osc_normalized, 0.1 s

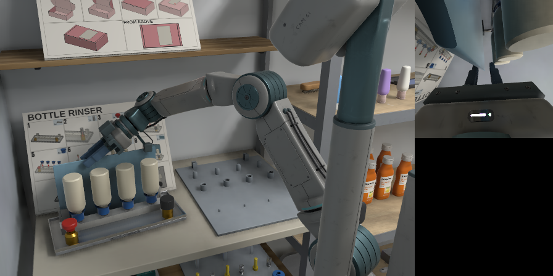R 546 465 180, -9 83 -55, -99 -10 1, 26. Base. Camera -456 497 633, 87 -33 -38, -35 -94 0

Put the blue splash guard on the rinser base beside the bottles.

[0.000, 0.000, 0.000, 0.000, 0.000, 0.000, 0.53, 0.000, 0.000, 0.000]
